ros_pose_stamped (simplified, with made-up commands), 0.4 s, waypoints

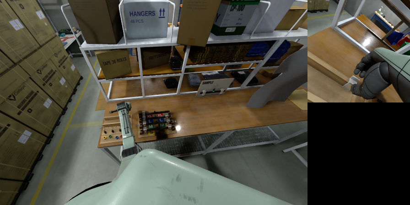R 511 -530 93, 0 0 -100, 47 -88 0, 29, tips 19 32 149, 31 79 150, 8 81 150, -13 48 80. Base. Head -69 49. Camera 58 -73 911, 24 -61 -75, -93 -36 0
pose: {position: {x: 0.5113, y: -0.5297, z: 0.0925}, orientation: {x: -0.970, y: -0.243, z: 0.002, w: 0.001}}
gripper: {position: 0.0289}
thumb: {thumb_x: 0.0194, thumb_y: 0.0319, thumb_z: 0.1487}
index: {index_x: 0.0306, index_y: 0.0791, index_z: 0.1504}
middle: {middle_x: 0.0083, middle_y: 0.0807, middle_z: 0.1498}
ring: {ring_x: -0.0133, ring_y: 0.0484, ring_z: 0.0796}
base: {forward: 0.0000, left: 0.0000, turn_left: 0.000}
head: {pan: -1.200, tilt: 0.851}

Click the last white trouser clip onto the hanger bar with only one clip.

pose: {position: {x: 0.5120, y: -0.5304, z: 0.0757}, orientation: {x: -0.969, y: -0.247, z: 0.002, w: 0.001}}
gripper: {position: 0.0198}
thumb: {thumb_x: 0.0194, thumb_y: 0.0327, thumb_z: 0.1487}
index: {index_x: 0.0306, index_y: 0.0693, index_z: 0.1504}
middle: {middle_x: 0.0083, middle_y: 0.0726, middle_z: 0.1498}
ring: {ring_x: -0.0133, ring_y: 0.0484, ring_z: 0.0797}
